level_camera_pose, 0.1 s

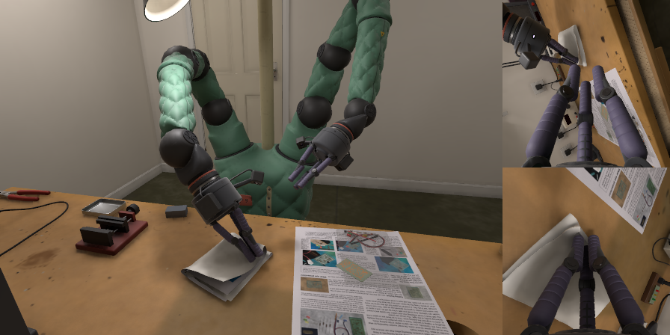R -9 337 435, 56 74 -38, 61 -68 -41, 7. L 97 271 599, -70 53 -47, 16 76 62, 18. Camera 1120, -2 36 93, 100 4 0
R498584359556574462561432459007 L524568400430553453516576562018

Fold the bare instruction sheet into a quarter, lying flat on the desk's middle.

R498576361556574462561432459009
